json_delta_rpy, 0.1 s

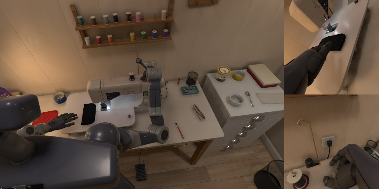R 555 -414 1052, 34 46 -82, 79 -62 -2, 16, tips 15 25 124, 15 69 125, 6 43 74, -10 40 66, -21 39 59. L 363 123 842, 15 -7 -99, -70 70 -15, 29, tips 56 -104 74, 27 -144 97, 4 -153 101, -18 -145 98, -40 -123 85. Base. Camera -173 -343 1749, 64 -5 -77, -12 -99 -4

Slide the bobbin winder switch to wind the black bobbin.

{"right": {"position": {"x": 0.9, "y": -2.0, "z": 0.5}}, "left": {"grip": 0.30}}
